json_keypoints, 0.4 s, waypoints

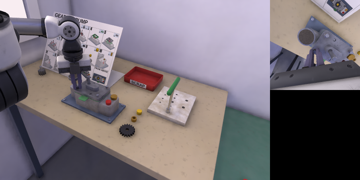R 559 117 98, 0 0 -100, 72 -69 0, 9. Base. Camera 124 -335 517, 74 34 -58, 46 -88 7
{"arm": {"points": [559.6, 116.9, 218.3, 548.5, 126.7, 98.3, 569.6, 106.5, 98.2]}, "base": [0.0, 0.0, 0.000]}

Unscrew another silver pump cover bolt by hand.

{"arm": {"points": [560.8, 117.1, 220.3, 547.0, 115.8, 100.3, 574.7, 119.3, 100.3]}, "base": [0.2, 0.0, 0.001]}
